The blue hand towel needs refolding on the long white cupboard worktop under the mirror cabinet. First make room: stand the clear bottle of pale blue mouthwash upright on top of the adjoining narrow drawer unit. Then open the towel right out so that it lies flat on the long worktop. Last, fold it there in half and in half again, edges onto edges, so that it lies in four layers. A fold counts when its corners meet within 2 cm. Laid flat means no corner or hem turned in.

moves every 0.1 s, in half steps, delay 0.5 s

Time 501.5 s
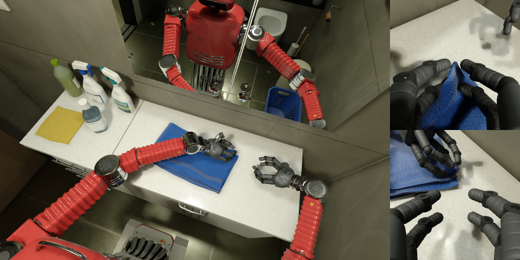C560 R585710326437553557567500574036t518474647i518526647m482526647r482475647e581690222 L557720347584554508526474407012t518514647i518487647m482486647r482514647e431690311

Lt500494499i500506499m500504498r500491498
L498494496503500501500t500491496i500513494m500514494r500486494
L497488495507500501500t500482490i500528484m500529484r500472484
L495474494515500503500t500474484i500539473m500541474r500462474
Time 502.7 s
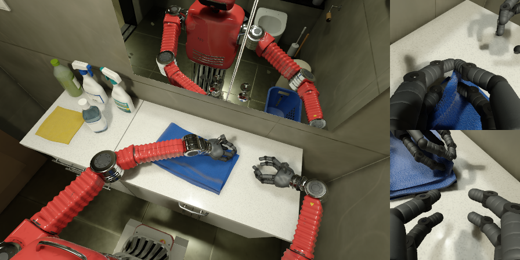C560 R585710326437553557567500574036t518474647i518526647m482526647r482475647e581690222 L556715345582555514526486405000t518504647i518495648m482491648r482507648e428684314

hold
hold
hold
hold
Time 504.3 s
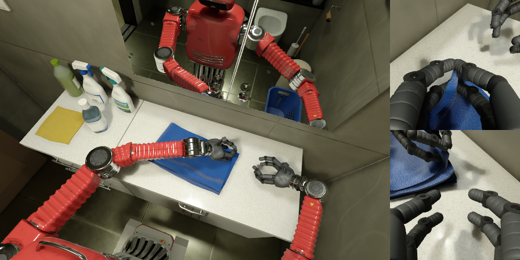C560 R585710326437553557567500574036t518474647i518526647m482526647r482475647e581690222 L554708344580556522527500404000t518504647i518494648m482491648r482507648e427679315

R495498503499502498500 L472460476
R484498513 L470462477
R474500520499502498500i500501500m500501500r500499500 L467464475
R464502530498504496500 L465466475
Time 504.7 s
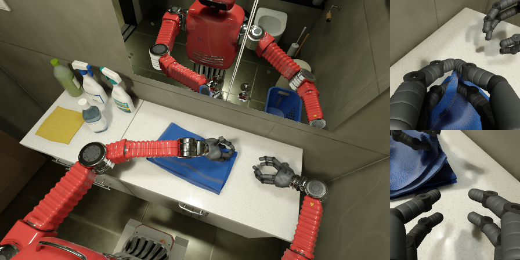C560 R585710326437553557567500574036t518474647i518526647m482526647r482475647e581690222 L550701341580556522527500404000t518504647i518494648m482491648r482507648e422675318

R458502536496504497500 L466470473
R455500539496504497500 L466468473
R453502540498506496500t500499500 L467468475
R456502536498506496500 L471474479
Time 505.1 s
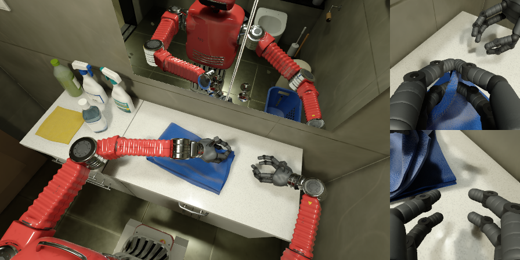C560 R583710327438553557568500574036t518474647i518526647m482526647r482475647e581690222 L544695337580556522527500404000t518504647i518494648m482491648r482507648e416671321

R459502535498504496500 L476480481
R467498528498504496500 L487486489
R478500518 L495492494
R490498507
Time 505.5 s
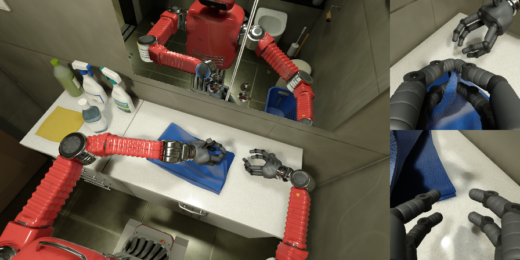C560 R574711336441556558570501572037t518474647i518526647m482526647r482474647e580691226 L536687331580556522527500404000t518504647i518494648m482491648r482507648e409667323

R496498502500500500500
hold
hold
hold
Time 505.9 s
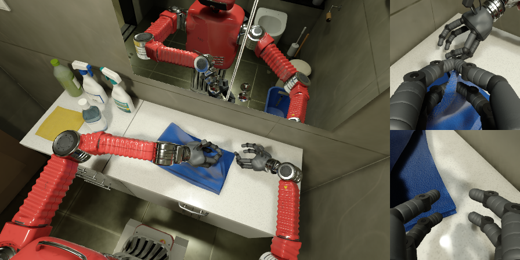C560 R566712343444559559572500569037t518473647i518526647m482526647r482474647e578691230 L532684328580556522527500404000t519504647i518494648m482491648r482507648e405664324

hold
L499496498
hold
hold
hold
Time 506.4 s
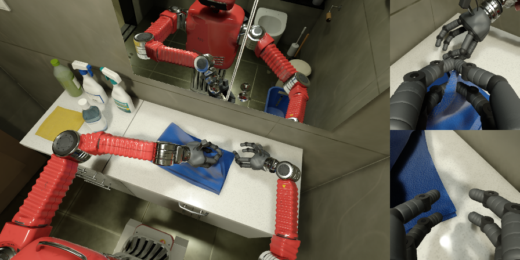C560 R566713344444559559572500569037t518473647i518526647m482526647r482474647e578691231 L532684328580556522527500404000t518504647i518494648m482491648r482507648e404664324

hold
R490500503498500501500i500501500m500501500r500499500
R477506508496500502500t500499500
R463510515494500501500i500502500m500502500r500498500
R457514518492500502500m500501500
R457514518493500504500t500499500m500502500e492500520
R462518513495500503500t500499500m500501500
R477518508496500502500
R489520501
